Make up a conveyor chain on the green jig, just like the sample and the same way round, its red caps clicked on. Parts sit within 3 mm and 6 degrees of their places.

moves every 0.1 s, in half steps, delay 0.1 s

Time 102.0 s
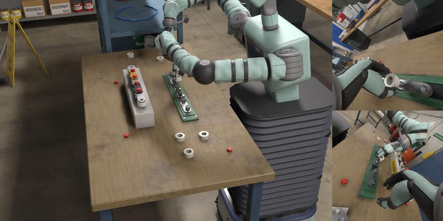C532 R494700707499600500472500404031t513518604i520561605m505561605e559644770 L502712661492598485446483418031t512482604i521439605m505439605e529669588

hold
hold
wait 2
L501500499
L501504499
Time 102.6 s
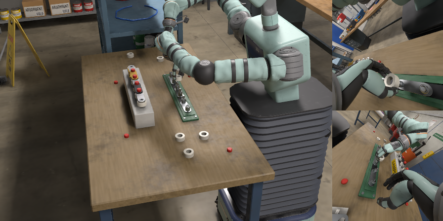C532 R494700707499600500472500404031t513518604i520561605m505561605e559644770 L502712661491599485446483418031t512482604i521439605m505439605e529669587

L501508499500500497500
L503508497
L503508497501500499500
L503508497
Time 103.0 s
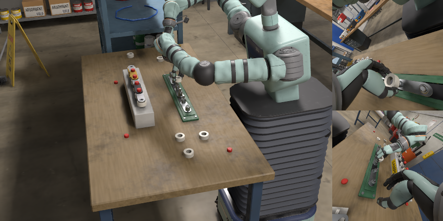C532 R494700707499600500472500404031t513518604i520561605m505561605e559644770 L501714661493599485446484418031t512482604i521439605m505439605e529671588

L501508499
L503508500
L504508499
L504508499
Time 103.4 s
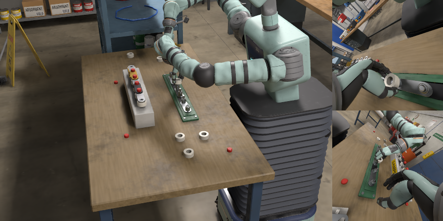C532 R494700707499600500472500404031t513518604i520561605m505561605e559644770 L501717661493599486446484417031t512482604i521439605m505439605e529673588

L503508500
L503508500
L504506499
hold
